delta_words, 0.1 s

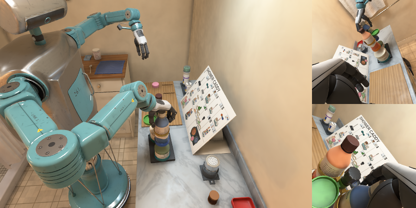R 8 540 523, 1 100 -1, 88 -1 48, 57, tips 15 10 124, 22 82 126, 4 82 125. L -96 466 987, 0 100 0, -54 -1 84, 37, tips 15 -21 125, 21 -73 126, 4 -73 126. Base. Camera 787, -2 65 76, 100 3 0

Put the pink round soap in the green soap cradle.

R right 0 open 16t500493500i500508500m500508500 L right 0 open 1t500500500i500500500m500500500 B500500500
